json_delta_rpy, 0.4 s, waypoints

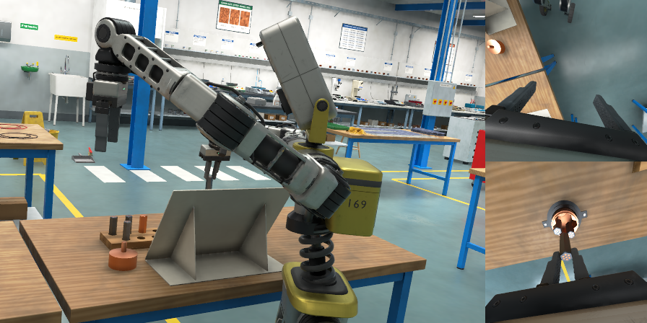R 279 -713 190, 10 -18 -98, 88 48 0, 22. L 503 234 448, 0 0 -100, 0 100 0, 110. Base. Camera 302 1314 637, -7 -98 -18, -99 5 12

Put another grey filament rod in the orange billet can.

{"right": {"position": {"x": -4.5, "y": -8.5, "z": -0.8}, "rotation": {"roll": -0.2, "pitch": 0.1, "yaw": -0.1}, "grip": 0.00}, "left": {"position": {"x": 0.0, "y": 0.4, "z": -0.1}}}
